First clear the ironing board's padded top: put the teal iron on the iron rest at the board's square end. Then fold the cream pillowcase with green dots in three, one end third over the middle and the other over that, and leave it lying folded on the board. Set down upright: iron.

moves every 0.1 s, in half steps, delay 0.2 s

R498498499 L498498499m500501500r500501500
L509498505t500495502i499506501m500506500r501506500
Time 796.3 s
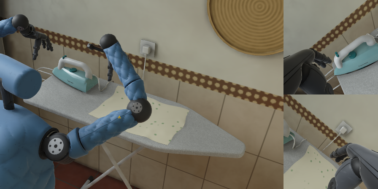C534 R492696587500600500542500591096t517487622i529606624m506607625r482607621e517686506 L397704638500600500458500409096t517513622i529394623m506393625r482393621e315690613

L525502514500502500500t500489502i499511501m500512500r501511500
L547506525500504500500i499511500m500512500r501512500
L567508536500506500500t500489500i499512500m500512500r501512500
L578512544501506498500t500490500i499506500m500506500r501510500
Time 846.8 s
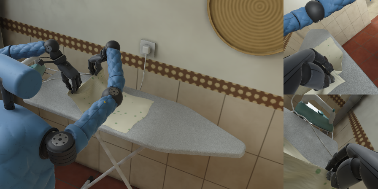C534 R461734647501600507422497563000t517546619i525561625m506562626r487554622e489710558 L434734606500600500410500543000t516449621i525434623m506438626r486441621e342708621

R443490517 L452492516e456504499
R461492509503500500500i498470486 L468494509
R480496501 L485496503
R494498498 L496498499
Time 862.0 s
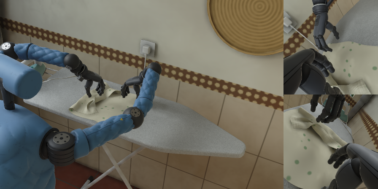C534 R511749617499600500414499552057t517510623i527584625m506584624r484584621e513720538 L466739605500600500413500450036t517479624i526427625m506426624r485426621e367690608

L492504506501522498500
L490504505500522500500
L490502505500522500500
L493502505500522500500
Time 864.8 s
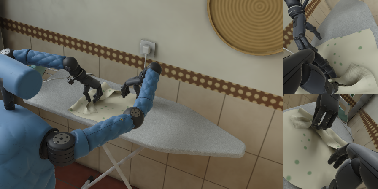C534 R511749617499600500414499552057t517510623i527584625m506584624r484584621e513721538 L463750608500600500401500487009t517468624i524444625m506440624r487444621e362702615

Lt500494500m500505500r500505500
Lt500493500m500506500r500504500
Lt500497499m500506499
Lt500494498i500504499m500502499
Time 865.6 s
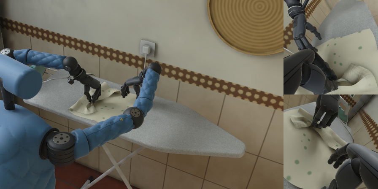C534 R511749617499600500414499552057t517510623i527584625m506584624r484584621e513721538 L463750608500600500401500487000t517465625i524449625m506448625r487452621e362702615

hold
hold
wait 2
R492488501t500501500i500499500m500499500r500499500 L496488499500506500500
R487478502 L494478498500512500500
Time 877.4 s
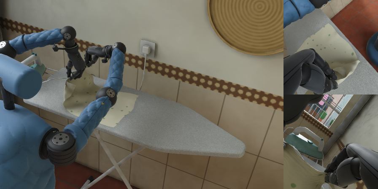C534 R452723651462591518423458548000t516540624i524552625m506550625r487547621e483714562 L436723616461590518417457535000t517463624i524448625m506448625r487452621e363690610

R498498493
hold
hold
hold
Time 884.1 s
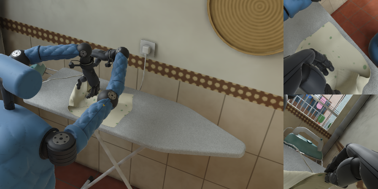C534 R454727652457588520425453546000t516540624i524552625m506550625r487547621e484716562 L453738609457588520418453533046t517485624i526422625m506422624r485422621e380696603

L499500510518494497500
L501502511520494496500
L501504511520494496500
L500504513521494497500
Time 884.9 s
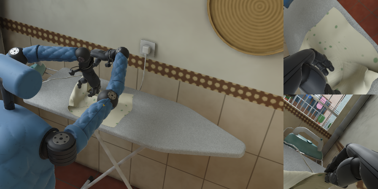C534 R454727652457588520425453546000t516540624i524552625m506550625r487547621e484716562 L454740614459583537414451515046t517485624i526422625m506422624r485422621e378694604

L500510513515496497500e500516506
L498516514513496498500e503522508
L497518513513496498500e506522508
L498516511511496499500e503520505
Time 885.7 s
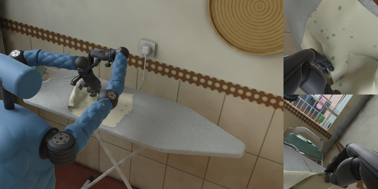C534 R454727652457588520425453546000t516540624i524552625m506550625r487547621e484716562 L454745620458575551412452499046t517485624i526422625m506422624r485422621e377698606

hold
L499492504507500498500t500497500i500503500m500503500r500503500
L501486511513500498500t501493499m500501500
L498486517514498499500t500498500i500502500m500501501e503506500
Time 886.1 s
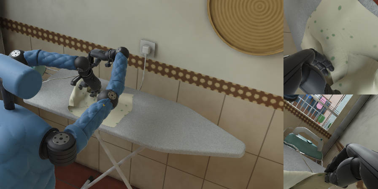C534 R454727652457588520425453546000t516540624i524552625m506550625r487547621e484716562 L454745621458575551412453498046t517485624i526422625m506422624r485422621e377698606

L496492523514498499500t500495499i500503499m500501500e500516506
L490500531514498499500t501486498i499508499m500505499e497518510
L484504534513498500500t500501500i500500501m500501500
L477502527i500497501
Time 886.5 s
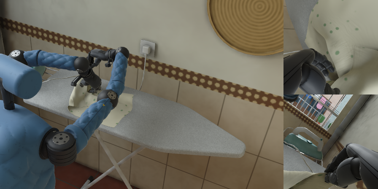C534 R454727652457588520425453546000t516540624i524552625m506550625r487547621e484716562 L454743626459570558411454492037t517479623i526426624m506424624r485425621e377698606

L470500516
L467496511499498502500
L468494504496498502500
L475490489495500503500
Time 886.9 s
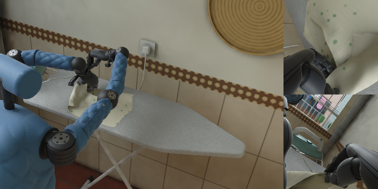C534 R454727652457588520425453546000t516540624i524552625m506550625r487547621e484716562 L449744631458567561412454490039t517481623i526425625m506425624r485425621e373699609

L481486476492500503500
L486486470490498502500
L489490470490498502500
L494496474490498502500
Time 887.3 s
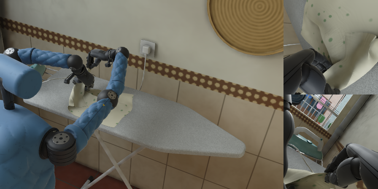C534 R454727652457588520425453546000t516540624i524552625m506550625r487547621e484716562 L444743629456569557413452491040t517481623i526425625m506425625r485425621e369698611

L495498475489496504500
L495500478490496502500
L496500480492496501500
L496500489496498502500
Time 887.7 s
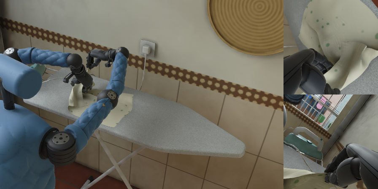C534 R454727652457588520425453546000t516540624i524552625m506550625r487547621e484716562 L443742623454573551414450493040t517481623i526425625m506425625r485425621e369698610

hold
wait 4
L500498497
hold
hold
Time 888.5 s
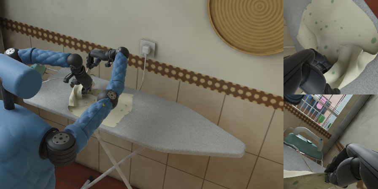C534 R454727652457588520425453546000t516540624i524552625m506550625r487547621e484716562 L443743621452573548414449494040t517481623i526425625m506425625r485425621e370698610

hold
L498498496497496500500
L497498492496492502500
L498500490496492502500
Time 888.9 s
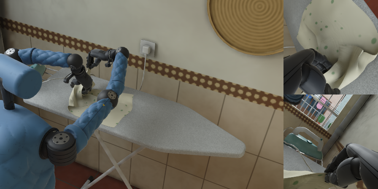C534 R454727652457588520425453546000t516540624i524552625m506550625r487547621e484716562 L443743621452574548415449494040t517481623i526425625m506425625r485425621e370698610

L498500490496492502500
L497500492496490502500
L497500492497490503500
L498500490497492503500e512496492
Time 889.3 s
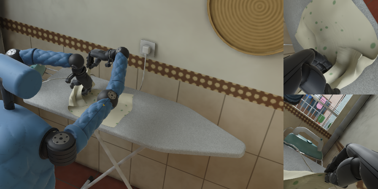C534 R454727652457588520425453546000t516540624i524552625m506550625r487547621e484716562 L443743619448574542416447490040t517481623i526425625m506425625r485425621e372699609

L498500490496492502500
L498500490496490502500
L499500492496490502500
L501500490496492502500
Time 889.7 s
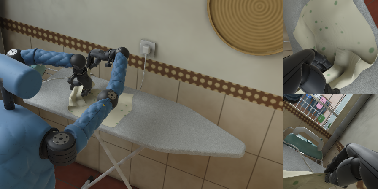C534 R454727652457588520425453546000t516540624i524552625m506550625r487547621e484716562 L442744617444574536418445486040t517481623i526425625m506425625r485425621e373698608

L502500489497492500500
L503500487497490500500
L502502486497490500500
L502502486497490500500
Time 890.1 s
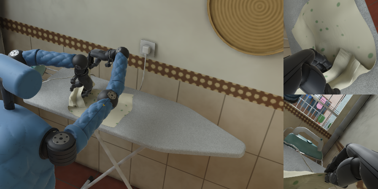C534 R454727652457588520425453546000t516540624i524552625m506550625r487547621e484716562 L443745615441575530419444481040t517481623i526425625m506425625r485425621e376699607

L503500487496492502500
L503500487496492502500
L502502489497492500500
L502502489497490500500
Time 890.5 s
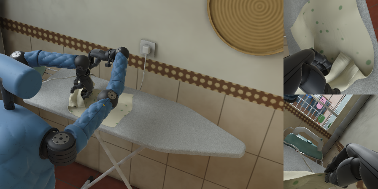C534 R454727652457588520425453546000t516540624i524552625m506550625r487547621e484716562 L444745612438575524421442477040t517481623i526425625m506425625r485425621e378699606

L501500490497492500500
L501498493
hold
hold
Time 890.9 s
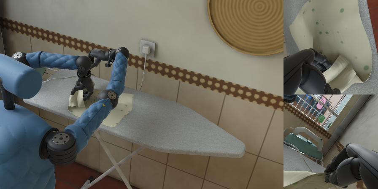C534 R454727652457588520425453546000t516540624i524552625m506550625r487547621e484716562 L445746610437575519423442474040t517481623i526425625m506425625r485425621e380700605

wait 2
L497498497496496499500t500498501i500502500m500502500r500502500
L498498496493494499500t500494500i500504500r501506500
L500500494493494499500t500499500i500502500r500501500
L501500493494496500500t500494499i500504499m500502500r500504500
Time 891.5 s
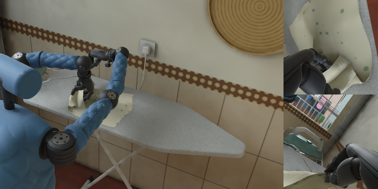C534 R454727652457588520425453546000t516540624i524552625m506550625r487547621e484716562 L445746610437575517423441474039t517481623i526425625m506425625r485425621e380700605

L502500494t500500501i500501500m500502500r500500499
L502500494t500496500i500503500r500505500
L502500494t500500501i500501500m500502500r500502500
L502500494t500497499i500502500m500501500r500504500
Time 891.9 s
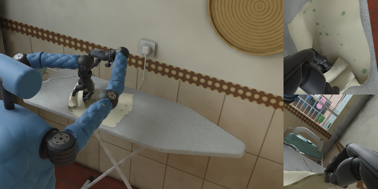C534 R454727652457588520425453546000t516540624i524552625m506550625r487547621e484716562 L445747609436576512424440474031t517476623i526429624m506428624r485430621e381701604

L503500497t501488497i500506499m500504499r500504500
L503500497t500495500i500504500m500504500r500505500
L503500500i500504500m500504500
L503500500t499501501i500503500m500504500r500504500
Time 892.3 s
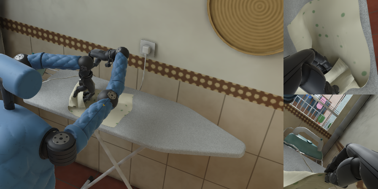C534 R454727652457588520425453546000t516540624i524552625m506550625r487547621e484716562 L446747608436576512424440474024t517471623i525432624m506430624r486434621e382702604

L502500501t500497500i500504500m500504500
L501498498t500496500i500504500m500504500r500505500
L501498498t500496500i500504500m500504500
L503500500t500496500i500504500m500504500r500505500
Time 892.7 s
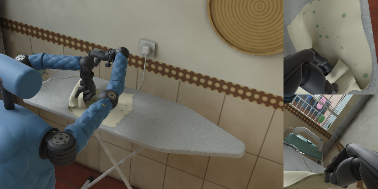C534 R454727652457588520425453546000t516540624i524552625m506550625r487547621e484716562 L447748608436576512424440474016t517469623i525437624m506436624r486439621e383702603

Lt500496500i500504500m500504500r500505500
L501500498t500496500i500504500m500504500r500505500
Lt500496500i500504500m500504500r500506500
Lt500496500i500505500m500504500r501506500
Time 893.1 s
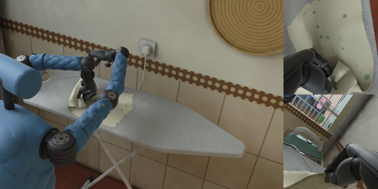C534 R454727652457588520425453546000t516540624i524552625m506550625r487547621e484716562 L448748609436576512424440474006t517464623i524442625m506441624r487444621e384703602

Lt500496500i500505500m500505500
Lt500495500i499506499m500505500
Lt500493500i499507499m500505500
Lt500497499m500506499
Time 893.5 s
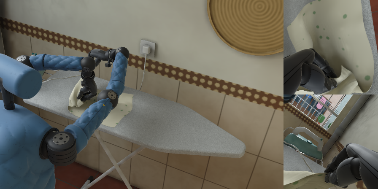C534 R454727652457588520425453546000t516540624i524552625m506550625r487547621e484716562 L449748608436576512424440474000t517461624i524446625m506446625r487451621e384703602

Lt501488496i499507497m500504498
Lt503476491i499513495m500507496
Lt505465486i499517493m500509495
Lt506465484i499517492m500510494
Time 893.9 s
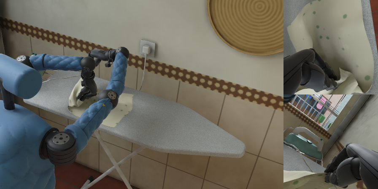C534 R454727652457588520425453546000t516540624i524552625m506550625r487547621e484716562 L449748608436576512424440474000t516462625i524450625m506448626r487452621e384703602

hold
Lt506466485
Lm500512495
L498496499
R498494496504500498500 L495488496500506497500
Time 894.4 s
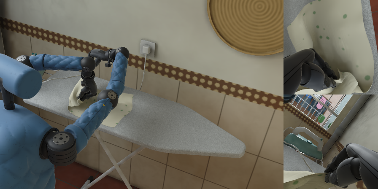C534 R454727652457588520425453546000t516540624i524552625m506550625r487547621e484716562 L449748608436576512424440474000t515458624i524450625m506447625r487452621e384703602

R500492494505500497500 L492478493500512494500
R501488496508500497500 L487466491499518492500
R501486496510500495500 L485460490499522492500e470474511
R503482497512500495500 L486456488499526489500e467462508
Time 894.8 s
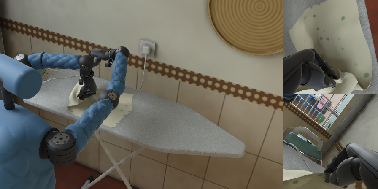C534 R455726652458588522424453545000t516540624i524552625m506550625r487547621e485716561 L448745608439578516421442479000t515458624i524450625m506447626r487452621e383702603

R503478497514500493500 L485454487499526489500e468470509
R501476498514500493500 L482452490496526489500e467480514
R497474503515500492500 L480450493494526492500
R491472508516500493500 L473446498490524494500
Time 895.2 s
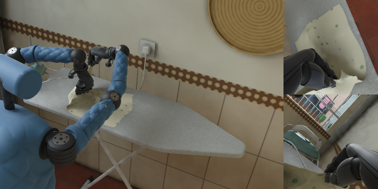C534 R456722653462588530422452540000t516540624i524552625m506550625r487547621e488716560 L445736606449582526414449495000t514458624i524451625m506447626r487452621e375695606

R484470510515500495500 L466440503484520497500
R478468513514500493500 L459438507480518499500
R477470512514500493500 L459440507479518497500
R474476512511502496500 L457444510480516499500
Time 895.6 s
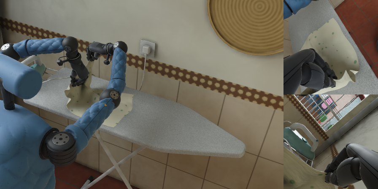C534 R454716655467585540419452535000t515540624i524552625m506550625r487547621e487714560 L440725607458587526413453515000t514458624i524451624m506446626r487452621e368692608

R472484511508502497500 L453450512483514501500e472488505
R474488512505500497500 L450460515487510500500e463476503
R477490512504500498500 L450470515491508498500e458484506
R481496510 L459478514r500502499e467500508
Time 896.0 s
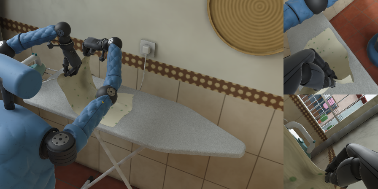C534 R449712659469584545418453532000t515540624i524552625m506550625r487547621e483711561 L431714610461590519415457531000t514458624i524451624m506446626r487451622e361690610

R489496506503502500500 L468484509498502499500
L480490501
hold
hold
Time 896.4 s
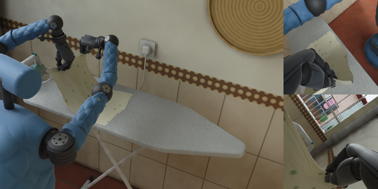C534 R445710661470583547418452531000t515540624i524552625m506550625r487547621e478708563 L423710614464592517415460535000t513458624i524452624m506446626r487451622e353688612

hold
R503502497
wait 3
R498520496500502497500 L498518496500500503500
R494542492501502496500 L497542497502500504500
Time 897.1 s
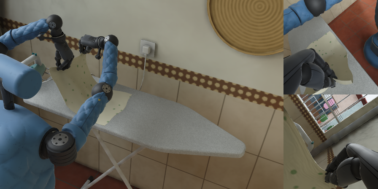C534 R445710661469583547418452531000t515540624i524552625m506550625r487547621e478709563 L423710614463592517416460535000t513458624i524452624m506446626r487450622e353688612

R494566492498502496500e533546492 L497568497503498505500
R495578490497502497500e532552491 L502580494502498507500
R516570485496502502500e532552488 L523570486502498507500
R542554476495500506500 L549550474503498505500
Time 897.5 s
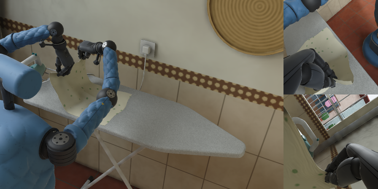C534 R443721660472584546417455532000t515540624i524552625m506550625r487547621e484715562 L422720614461590518417457535000t513457624i524451624m506446626r487451621e351692615

R563536467495498509500 L567536465503500505500e567504481
R571530463496498507500 L573530465502500504500e575504475
R568534466495498506500 L567534468503500503500
R559542471495498506500 L560544470
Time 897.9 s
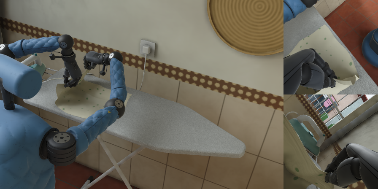C534 R453732655469584544419452534000t516540624i524552625m506550625r487547621e493725557 L433731609456588519419452534000t513457624i524451624m506446626r487452621e360696614

R548550478496500505500 L548552475502500501500
R540550479496500505500 L538552480502500501500
R530546484496498505500 L530548484503500503500
R520540489496498505500 L520542489
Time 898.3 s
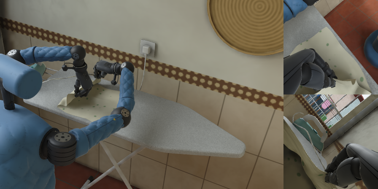C534 R466742649465584541421450535000t516540624i524552625m506550625r487547621e500732552 L446741603455587520420450533000t513457624i524451624m506446626r487452621e373699609

R512534492497500503500 L513534490502500501500
R508526494497500503500 L508528494
R502514494 L504516495
R498502496 L500502497500500500500
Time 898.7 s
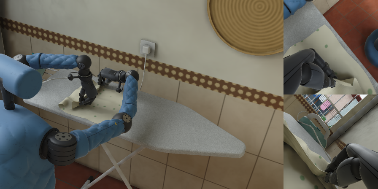C534 R470751647462584539422448535000t516540624i524552625m506550625r487547621e501737549 L451750601453586521421448533000t513457624i524451624m506446626r487452621e379704607

hold
hold
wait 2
R497498500
R496498502 L496496499
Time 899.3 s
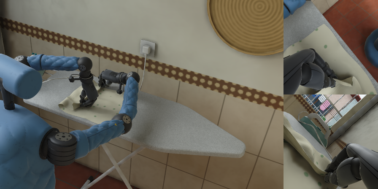C534 R471752647461584538422448536000t516540624i524552625m506550624r487547621e501739549 L451752601453585521421448533000t513457624i524451624m506446626r487452621e380706606

hold
hold
hold
R504496495 L505498497500490500500
R512496492 L511500494500480500500e512496489
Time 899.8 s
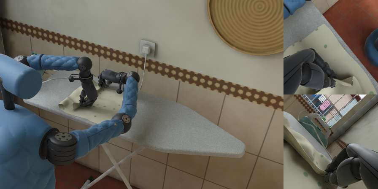C534 R471752647461584538422448536000t516540624i524552625m506550624r487547621e501738550 L451752601453585521421448533000t513457624i524451624m506446626r487452621e380705606

R516498490 L514500493501476498500
R513498490 L511498494501478498500
R509498492 L508496494500480500500
R509496492i498480491 L507494495500482500500t507469486
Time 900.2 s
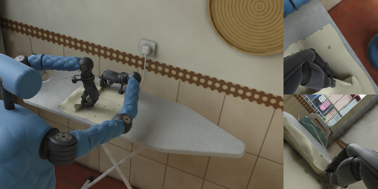C534 R473752646461584538422448536000t516540624i524552625m506550624r487547621e501738549 L453752600451586516418448523000t514457624i524451624m506446626r487452621e382704605

R509494492t504523490i499486494m500495497r500503500e502490501 L507494495t506477490i499510495m500508495r500498500
R508490494t502512496i500494497m500499499r500504500 L505494494500496500500t504490496i500503498m500506497
R507488495t501497499i501508500m500508500r499509500 L504490493t503505499i501490501m500497498r499491500
R505488494t501501499i500501499m500503500r500504500 L505488494t503501499i500496500m500502498r500497500
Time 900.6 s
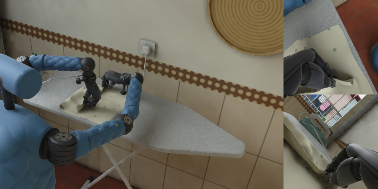C534 R476752645461584538422448536000t516540624i524552625m506550624r487548621e503738548 L456752599449586510415448513000t514457624i524451624m506446626r487451621e384704603

R505488494t501495499i500505498m500506499r499507500 L508488494t503506499i501491500m500497498r499493500
R507486492t501496500i500502499m500503500r500503500 L508488494t502505500i500496500m500498500r500497500
R508486491t501491500i501508500m500507500r499508500 L509488492t501509500i501491500m500493500r499493500
R511486491t500496500i500503500m500503500r500504500 L511486491t500504500i500497500m500496500r500497500
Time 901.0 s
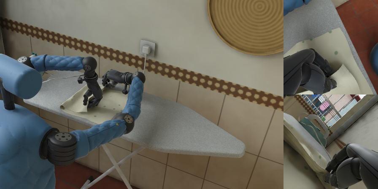C534 R478750644461584538422448536001t516539623i524556624m506556625r487555621e504736547 L458750598449585509415448512000t517461623i524445624m506445624r487445621e386704601

R512484489t500493500i501507500m500507500r499508500 L512486492500504500500t499507500i501494500m500492500r499492500
R513482488t500497500i500503500m500503500r500503500 L512484489500508500500t499503500i500498500m500496500r500496500
R513482485t500493500i501507500m500508500r499507500 L513482488500512500500t500507500i501493500m500492500r499492500
R512482484t500489500i501511500m500511500r499511500 L515484486501516498500t500511500i501489500m500489500r499489500
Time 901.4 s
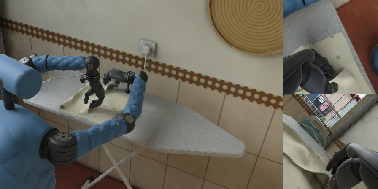C534 R481748643461584538422448536015t517531623i525563624m506562624r486563621e505735546 L461748596449585510416448513015t517469623i525437624m506438624r486438621e389703598

R505488488t500487500i501512500m500512500r499512500 L508490491501512498500t500513500i501488500m500488500r499488500
R500494494m500508500 L500494497500504500500
hold
hold
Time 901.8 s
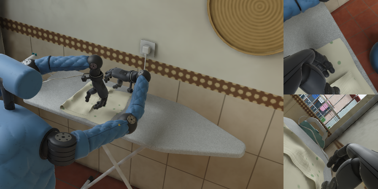C534 R484745640461584538422448535038t517520623i526575624m506574624r485575621e507734545 L464745594450586515417448521038t517480623i526426624m506426624r485425621e393702594

R505498494495500493500t500498500i500502500m500502500r500502500 L502500491498502493500t500502500i500498500m500498500r500498500
R513500490489502488500t500493500i501507500m500507500r499507500 L510500485496504486500t500506500i501493500m500494500r499494500
R520500486485502484500t500492500i501508500m500508500r499508500 L517502480493504481500
R526502482482502482500 L521504476490506475500
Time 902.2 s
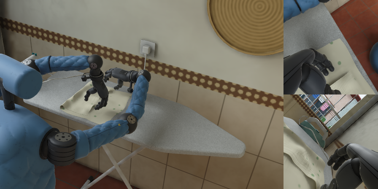C534 R485745640463585537422450536047t517515623i526578624m506578624r485578621e507733545 L465745594452586515416450522046t517485623i526422624m506422624r485422621e393702594

R527504481479502479500 L523504473489508472500e480514523
R526504482477502478500 L523504473491506471500e482506521
R527502481479504479500 L525504471489506472500e483504517
R527502481479504479500 L523504473489508472500
